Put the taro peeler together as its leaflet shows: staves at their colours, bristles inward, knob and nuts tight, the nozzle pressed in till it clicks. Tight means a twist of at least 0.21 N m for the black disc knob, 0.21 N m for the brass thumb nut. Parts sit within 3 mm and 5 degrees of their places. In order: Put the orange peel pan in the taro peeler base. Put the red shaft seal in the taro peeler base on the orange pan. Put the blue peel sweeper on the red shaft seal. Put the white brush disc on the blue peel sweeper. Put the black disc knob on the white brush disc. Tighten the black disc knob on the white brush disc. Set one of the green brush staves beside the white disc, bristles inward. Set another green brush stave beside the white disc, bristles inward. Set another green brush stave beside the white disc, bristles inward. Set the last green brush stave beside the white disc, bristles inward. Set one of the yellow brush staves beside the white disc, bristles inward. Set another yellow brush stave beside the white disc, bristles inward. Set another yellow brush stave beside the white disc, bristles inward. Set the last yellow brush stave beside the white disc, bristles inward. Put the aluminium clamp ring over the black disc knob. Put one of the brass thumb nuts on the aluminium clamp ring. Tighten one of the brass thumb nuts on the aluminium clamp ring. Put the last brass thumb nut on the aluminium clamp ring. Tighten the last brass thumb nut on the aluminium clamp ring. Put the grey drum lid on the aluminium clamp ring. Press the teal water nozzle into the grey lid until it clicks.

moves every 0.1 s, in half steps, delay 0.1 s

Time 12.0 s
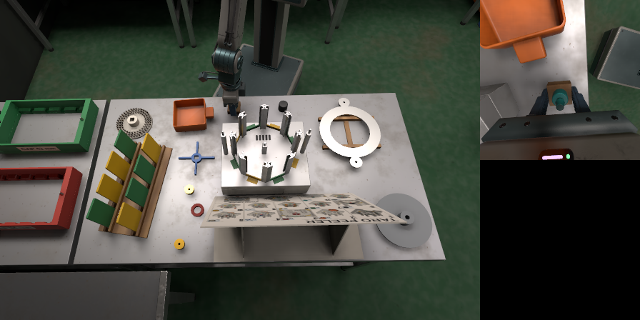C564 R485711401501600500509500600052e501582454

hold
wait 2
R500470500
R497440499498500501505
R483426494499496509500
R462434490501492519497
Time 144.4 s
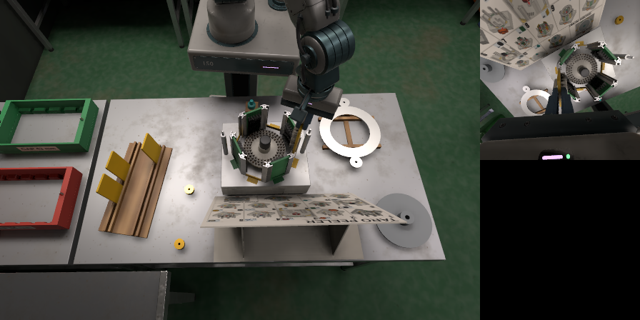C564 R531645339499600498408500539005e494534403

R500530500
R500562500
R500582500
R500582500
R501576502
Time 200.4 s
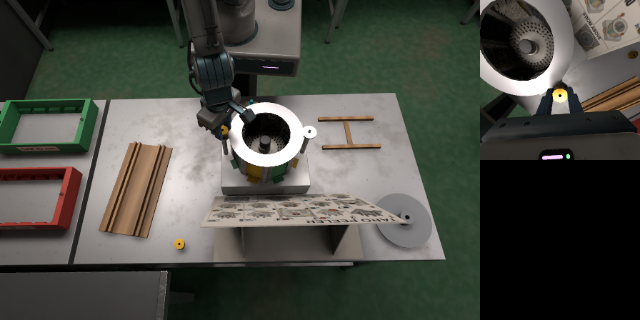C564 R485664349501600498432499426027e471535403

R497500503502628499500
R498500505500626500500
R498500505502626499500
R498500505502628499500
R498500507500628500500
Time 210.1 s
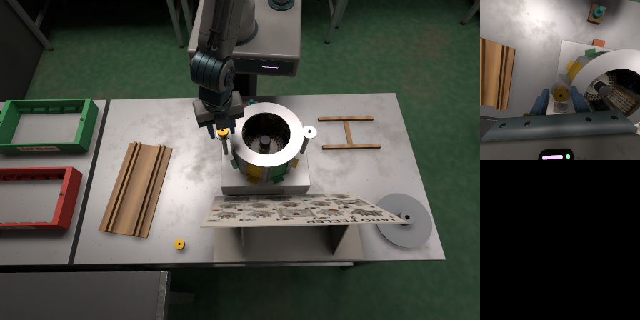C564 R480664351500600502594500534043e503536400

R499500498500378500500
R500498500500378500500
R500498500500378500500
R501500502502378499500
R500500500502380499500
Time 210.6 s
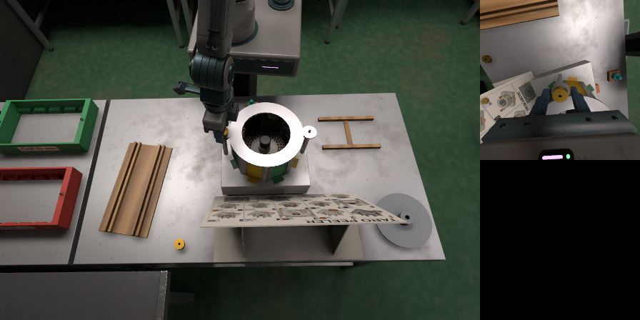C564 R480664348498600501512500599043e495535401

R500500500500380500500
R500500500499378498500
R501500502500378500500
R498500501500378500500
R500500500502378499500
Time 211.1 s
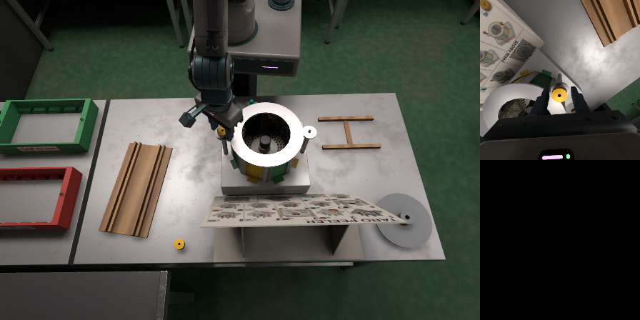C564 R482664347498600499418499557043e487534402

R500500500502380499500
R500502500500380500500
R501502502500378500500
R501500502500378500500
R500500500500378500500
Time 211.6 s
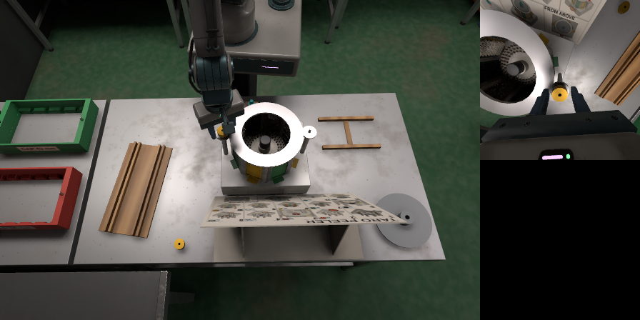C564 R484665349500600499412499453043e480534402

R501500502500380500500
R501500502500380500500
R500498500500378500500
R500500500500378500500
R500500500502378499500
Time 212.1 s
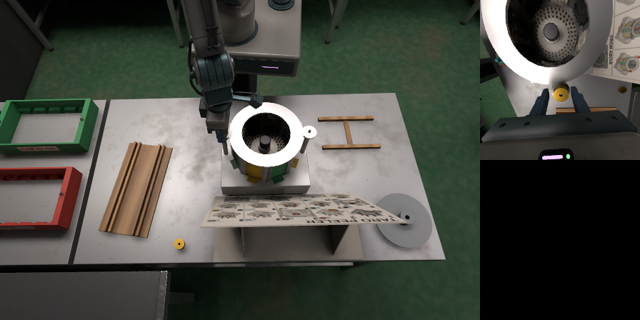C564 R484664351501600499501499400043e472535403

R498500501502380499500
R497500499499380498500
R498500501499378498500
R500500500500378500500e449518500
R501500497500386500500
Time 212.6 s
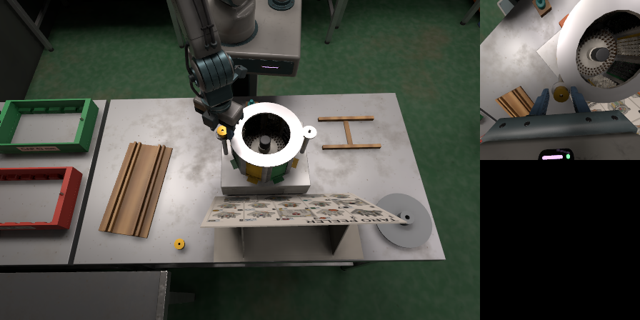C564 R481665352501600502589500455043e461538403

R501500497500422500500
R500500500500468500474
R503500501500532500500
R498500501500586500500
R499500503500612500500
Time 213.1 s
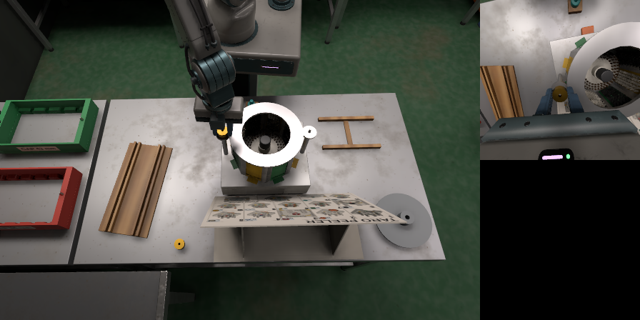C564 R481665352501600502598500482028e455540403

R499500503500618500500
R499500503500618500500
R499500503500618500500
R499500503500618500500
R499500503501620502500
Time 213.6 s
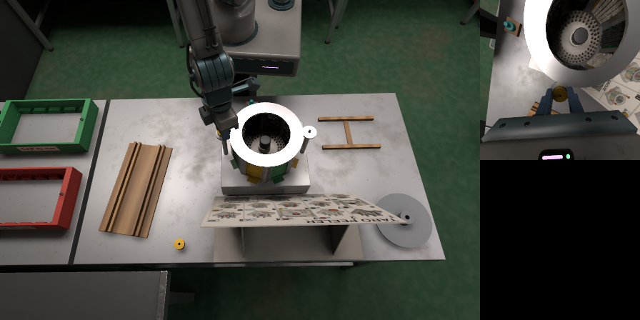C564 R483665351502600500534499406028e466537403

R497502503501620502500
R497502503500618500500
R497502503500618500500
R497502503502618499500
R497502503502618499500
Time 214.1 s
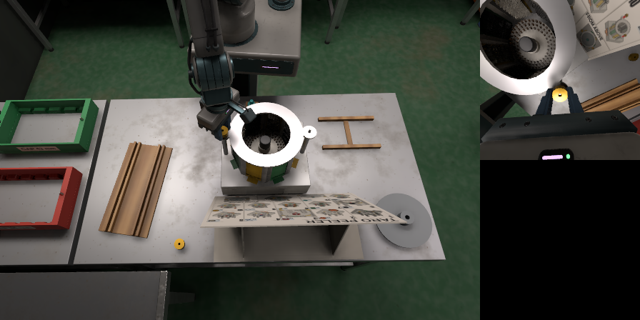C564 R484665349501600498436499423027e475535402

R496500501502618499500
R496500501502618499500
R497500503502620499500
R497502503502620499500
R497502503502618499500
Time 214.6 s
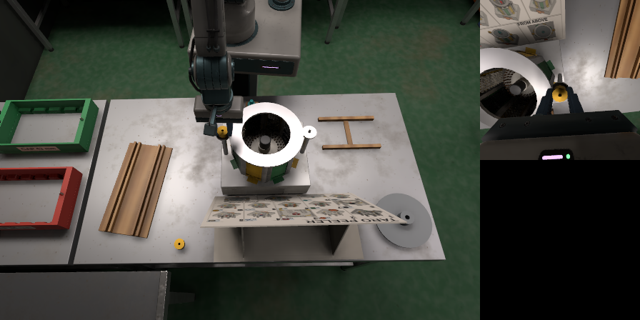C564 R483665347499600498402499517027e483534402

R497502503500618500500
R496502501500618500500
R496502501500620500500
R497502503500620500500
R497502503500618500500
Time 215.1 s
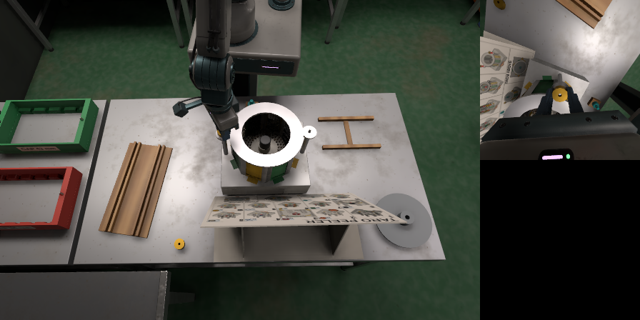C564 R481665347498600500466499594027e490534401

R496502501500618500500
R497504503500618500500
R499504503500616500500
R498502501500606500500
R498502501500592500500
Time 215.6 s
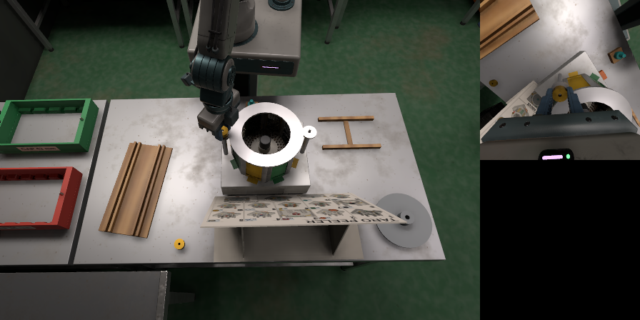C564 R480665349499600501563499578027e498535401

R498502501500576500500
R497502503500564500500
R497502503500550500500
R497500503500540500500
R497500503500526500500
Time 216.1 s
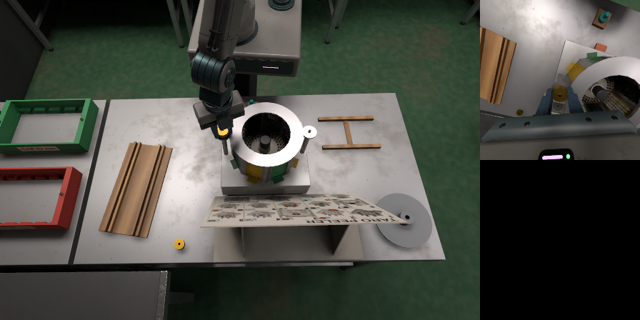C564 R480665351500600502595499532027e503536400

R498500501500498500500
hold
hold
hold
hold
R498500501500526500500
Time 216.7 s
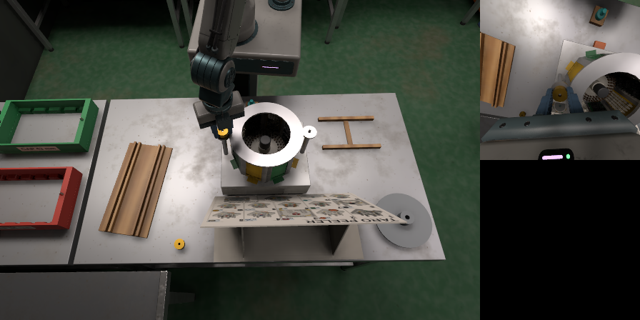C564 R480665351500600502596499529027e504537400

R498500501500550500500
R498500501500544500500
R500500500500522500500
hold
hold
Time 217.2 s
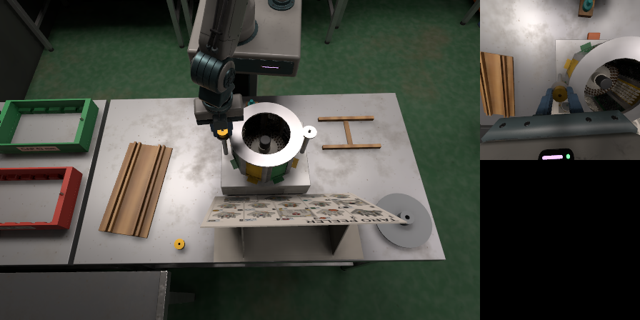C564 R480665351501600502600499508027e506537400

R500500500500506500519
hold
hold
hold
hold
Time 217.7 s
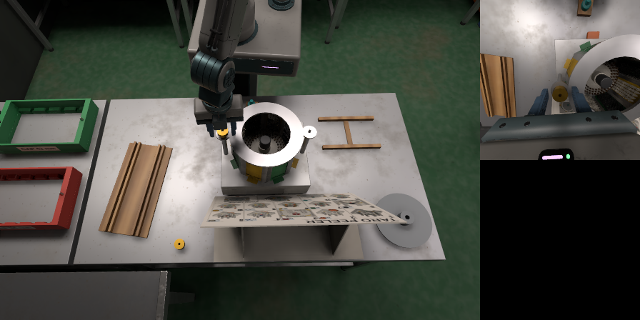C564 R480665351501600502600499505046e506537400

hold
R497472499500498500500
R495446493500492500500
R488446479500470500500
R477466460500446500505
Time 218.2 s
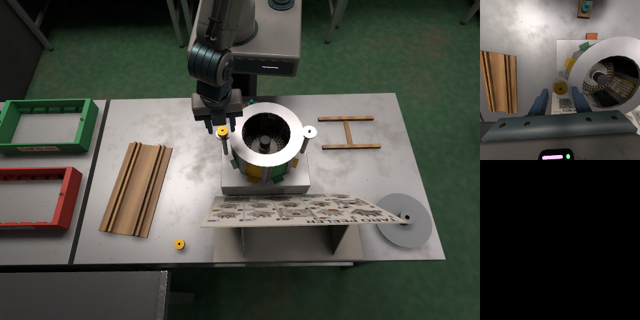C564 R480658350501600501600499510046e505535404

R469484439500422500500
R464492430500410500497
R462500425500404500500
R462506418500404500500
R461516416498404501500
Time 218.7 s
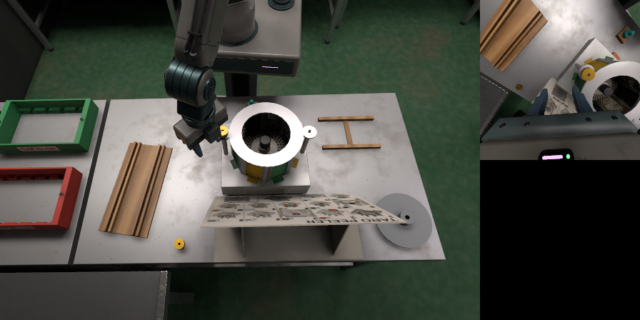C564 R471655332499600502567499574048e499538396

R462522418498402501500
R459526423500402500500
R458528426500404500500
R458534426498404501500
R461538427497404499500
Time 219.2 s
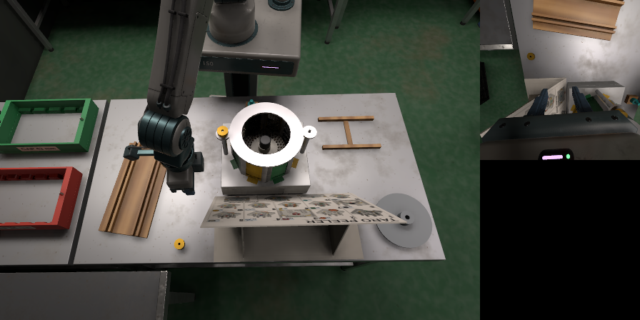C564 R461661310498600501486499599048e487549380

R460548425500402500500
R459560423500404500500
R463576422500406500500
R467588427497410499500
R472602442498426501500
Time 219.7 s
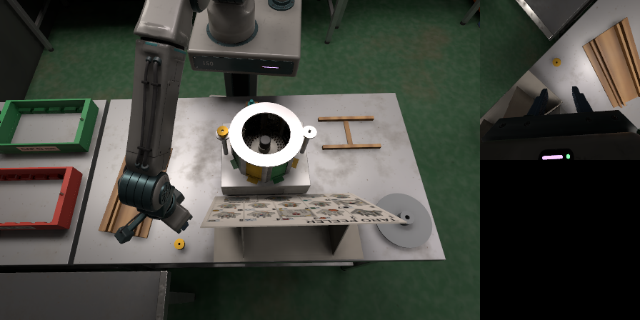C564 R452676289499600500416499554048e473568365

R477606460498446501500
R487588477498468501500
R497562491
R504530499
R503510501500500500500
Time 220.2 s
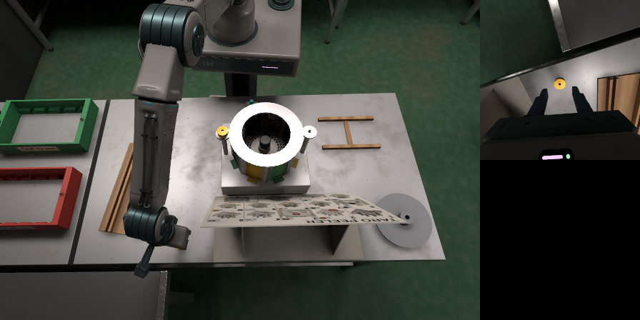C564 R449698282499600499403500523048e465590357

hold
hold
R500532500
R498562501500502500500
R501570502500502500500
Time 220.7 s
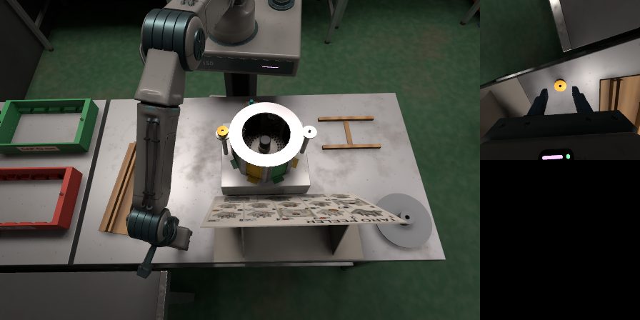C564 R449702282499600499403500523048e465592356

R503548501
R505526502
R503510501
hold
R501500502500500500460
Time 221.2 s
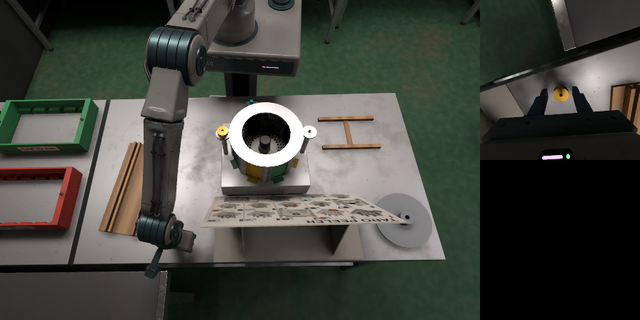C564 R450711282499600498403500524048e465600354

R500500500500500500460
R500500500500500500467
hold
hold
hold
R499462503
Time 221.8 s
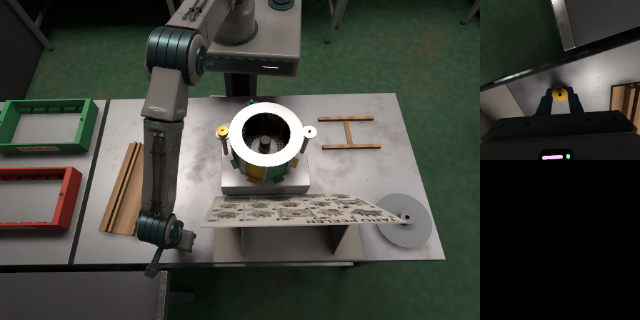C564 R450711282499600498403500524028e465600354

R499420503
R496384499
R498376501
R505370502500494500500
R516370509500484500500
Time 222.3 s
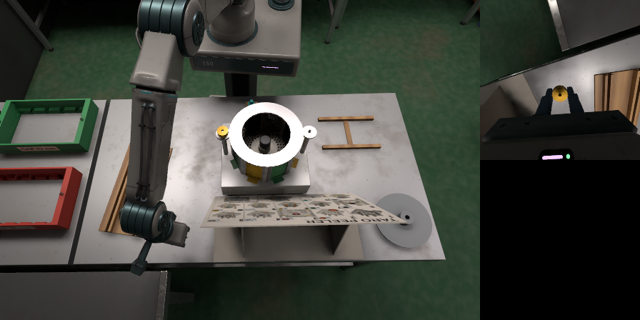C564 R449688283499600498403500523028e466586358

R532378522500462500500
R546388532502440499500
R561404546502420499500
R571420555503408501500
R578440555500402500500
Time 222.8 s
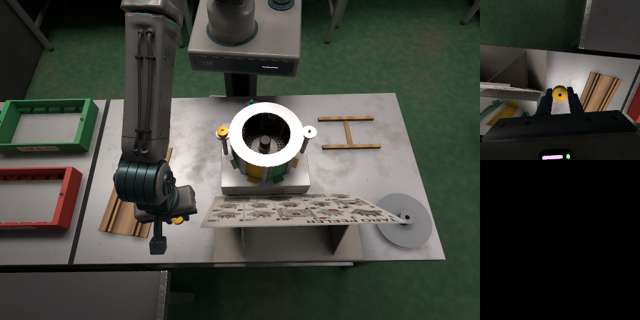C564 R462659291500600498403500475028e469563370

R579452554500402500500
R581464553502402499500
R582470555502402499500
R581476558500402500500
R577482559500404500500
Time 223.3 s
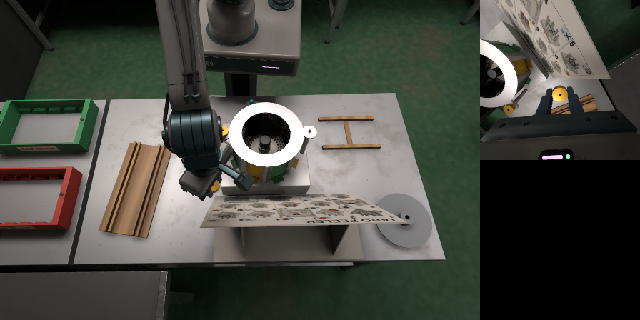C564 R483648307501600499458499409028e472548383

R573486560500404500500
R570488557502402499500
R567490554500402500500
R568492552500404500500
R572498552500404500500
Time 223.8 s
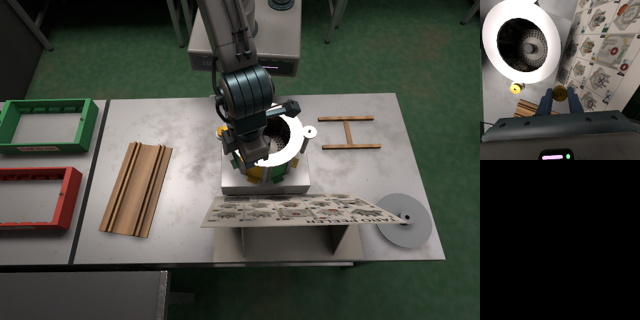C564 R500645324502600500543499410028e474541393

R574502552502402499500
R576506551502402499500
R576506551500404500500
R576512551500404500500
R574516552500402500500e498512484
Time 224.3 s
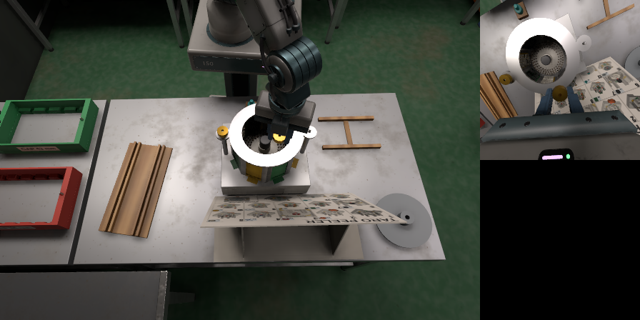C564 R518646337501600501597500475028e475539395

R574522552502402499500
R572524550500406500500
R565536549500414500500
R553546545500428500500
R531548527501456497500
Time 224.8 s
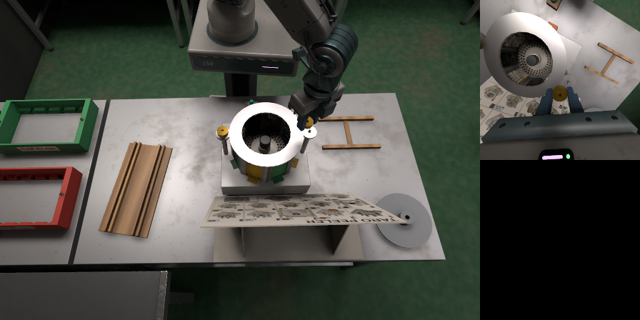C564 R534653349499600501583501555028e477543389

R514540510
R503522501500498500500
R500508500
R500500500500500500500
hold
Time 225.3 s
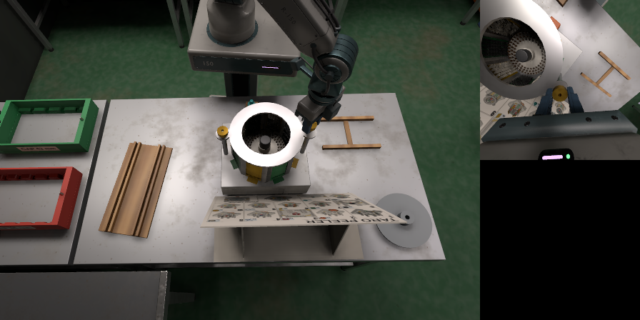C564 R537660351499600501575500566028e479547384

hold
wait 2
R500500500
R501502497
R502504495
R503506497
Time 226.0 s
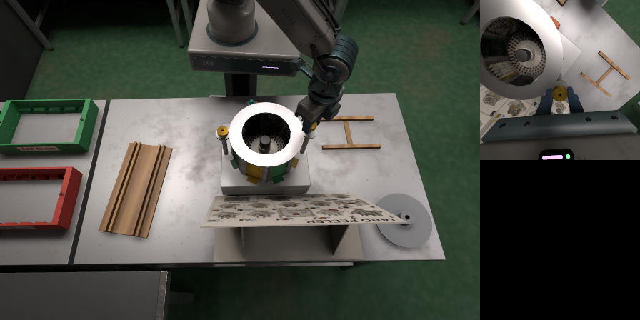C564 R537660350499600502575500566028e478547383

R502508499
R500510500
R500510500
R500510500
R498508501
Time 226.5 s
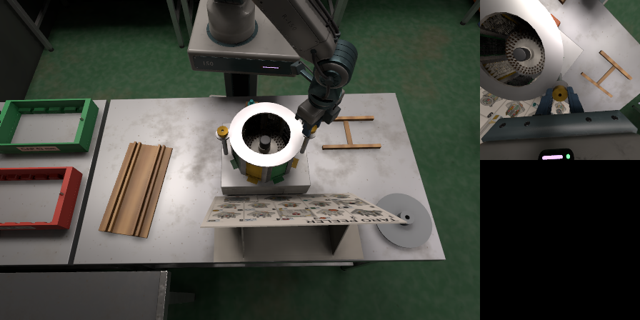C564 R538663350499600502575500566028e479548382

hold
hold
R501504502
R501508502
R501510502
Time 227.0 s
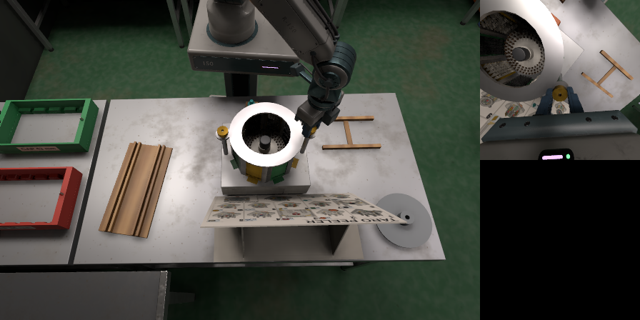C564 R538664350499600501576500566028e479549381

R500500500
hold
hold
hold
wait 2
R499500503500548500500
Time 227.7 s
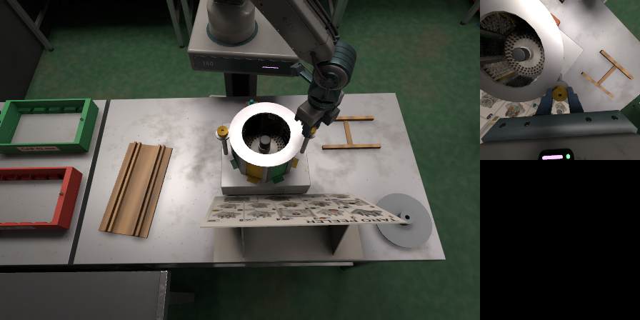C564 R538664350499600501576500565027e479549381

R499502503500598500500
R499502503500624500500
R499502503500626500500
R499502503500626500500
R499502503500626500500
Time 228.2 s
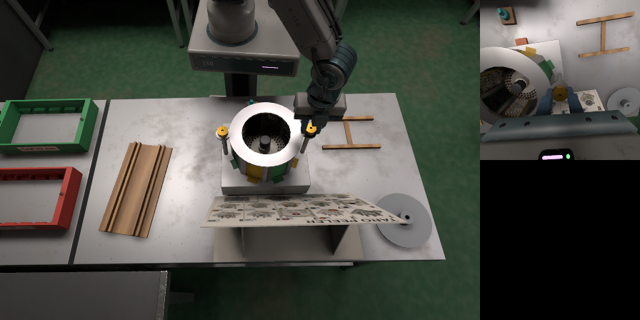C564 R539664351501600501598499482027e487544386

R499502503500626500500
R497502503500626500500
R499502504500626500500
R499502504500626500500
R499502504500626500500
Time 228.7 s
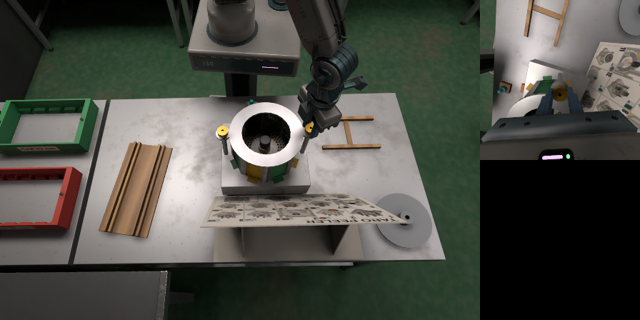C564 R541664351501600500527499404027e497540392

R499502504500628500500
R499502504500628500500
R499500504500626500500
R500500506500626500500
R500500506500626500500
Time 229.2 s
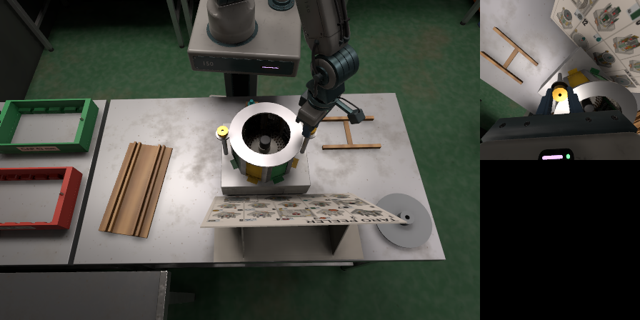C564 R542664349500600498425499434027e505539397

R500502506500626500500
R499502504500626500500
R499502504500626500500
R499502504500626500500
R499502504500626500500
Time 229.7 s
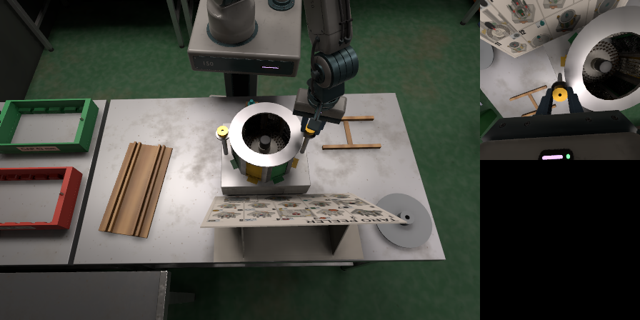C564 R541664347499600498408500539027e513538401

R499504504500626500500
R499504504500626500500
R499504504500626500500
R501504504500626500500
R501504504500626500500
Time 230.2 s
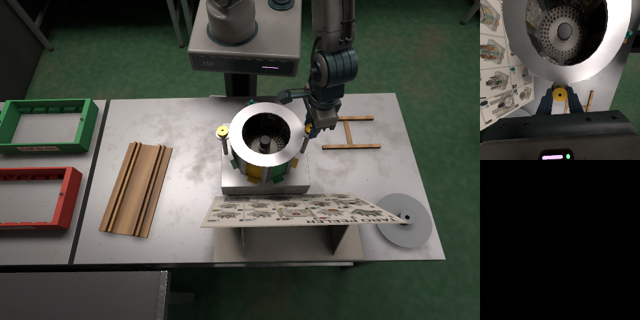C564 R538664348498600500495500600027e521539406

R499504503500626500500
R499504503500626500500
R499502503500626500500
R497502503500618500500e547516523
R499502504500578500500
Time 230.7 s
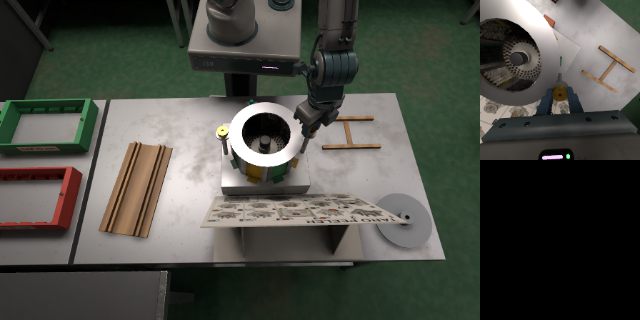C564 R538664350500600502588499548027e530541410

R499502504
R499502504500506500500
hold
R499502504500492500516
R499502504500450500500
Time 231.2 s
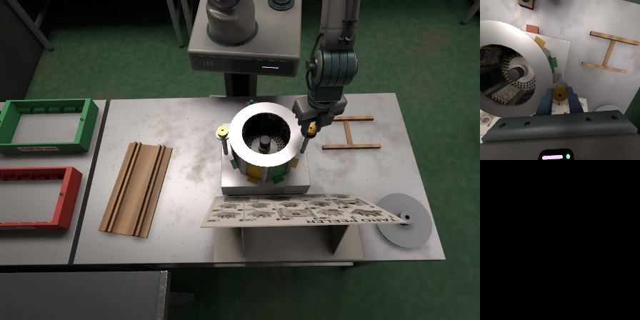C564 R538664351500600502596499527028e535543412

R499500504500404500500
R498498501500380500500
R498498501500376500500
R500498500500374500500
R500500500500374500500
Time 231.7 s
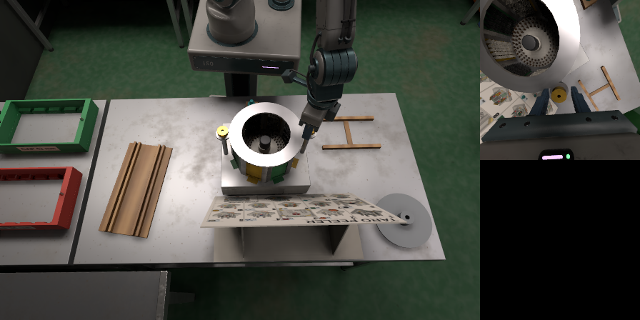C564 R538664350498600501540500592043e528540409

R499500498500376500500
R500500500500376500500
R500500500500376500500
R500500500500376500500
R500500500500376500500
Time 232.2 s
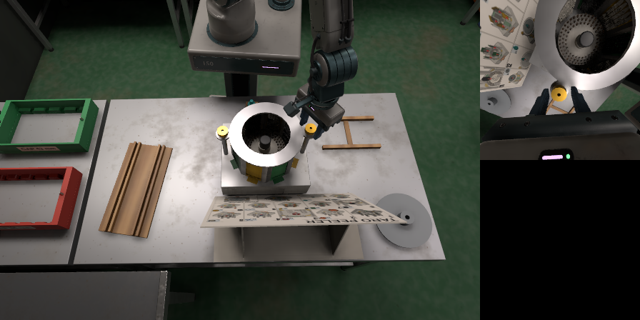C564 R540664348498600499434500575043e519539405

R500500500500374500500
R500500500500374500500
R500498500501376502500
R500498500501376502500
R498500501502376499500
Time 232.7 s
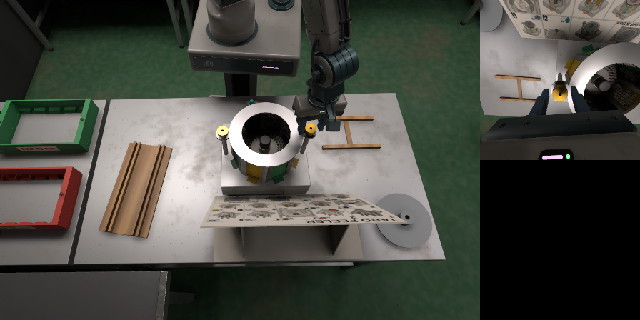C564 R542664349500600498404499474043e511538400

R498500501502376499500
R498500501500376500500
R501500502500374500500
R501500502500374500500
R502500499500376500500
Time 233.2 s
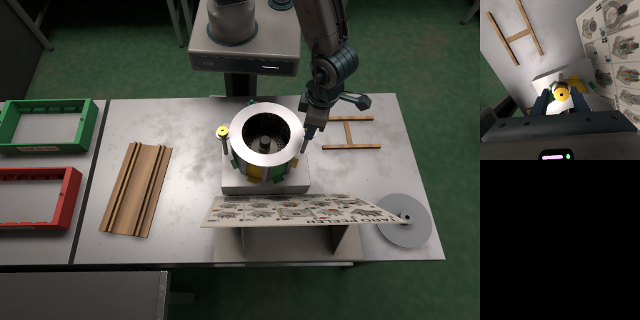C564 R542664351502600499482500402043e502539396

R502500499500376500500
R500500500500376500500
R497500499500376500500
R498502501500376500500
R500502500500374500500
